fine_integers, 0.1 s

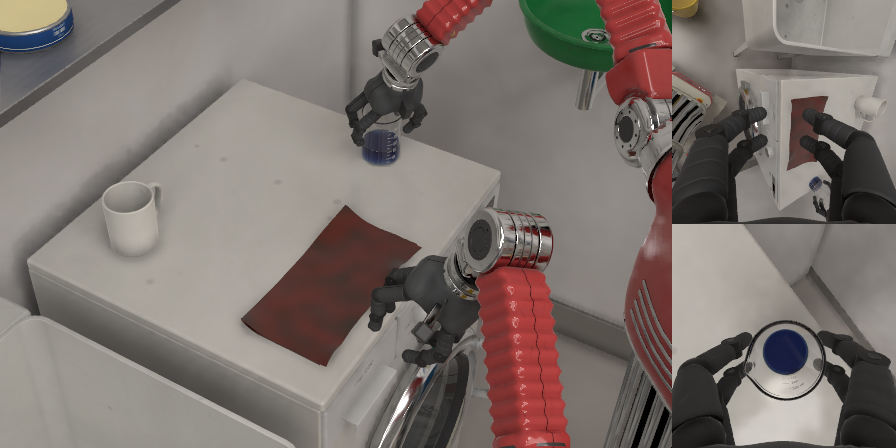R 312 -644 916, 7 -40 -91, -98 -17 1, 71, tips 19 -42 146, 18 44 146, -18 45 147, -18 -45 147. L 450 -87 1026, 35 -35 -87, 61 -61 50, 39, tips 18 28 146, 18 -28 147, -18 -28 147, -18 28 147. Camera 745 720 1973, -19 -72 -67, -97 24 1
31217,-64423,91615,21733,-18207,4540,7093,1878,-4248,14626,1842,4445,14631,-1842,4478,14674,-1842,-4532,14653,44952,-8729,102589,24457,10149,2684,3936,1843,2781,14646,1842,-2755,14698,-1842,-2758,14675,-1842,2774,14664

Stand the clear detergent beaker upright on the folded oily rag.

31209,-64425,91616,21732,-18204,4534,7305,1878,-4595,14639,1842,4155,14631,-1842,4194,14674,-1842,-4268,14653,44965,-8724,102582,24457,10149,2682,3955,1843,2763,14643,1842,-2773,14695,-1842,-2727,14668,-1842,2780,14661
